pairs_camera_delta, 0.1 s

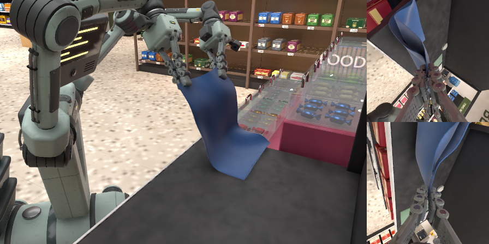R -1 -96 712, 38 89 -26, 64 -45 -62, 3. L 97 -127 806, 4 84 -54, 65 -43 -62, 3. Camera 1350, -1 -91 -41

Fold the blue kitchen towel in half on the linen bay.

R: position x=-19 y=+9 z=+13 rotation rx=+1.4 ry=-0.4 rz=+2.1 grip=-2 | L: position x=-18 y=+7 z=+13 rotation rx=+0.9 ry=-0.3 rz=+0.7 grip=-3
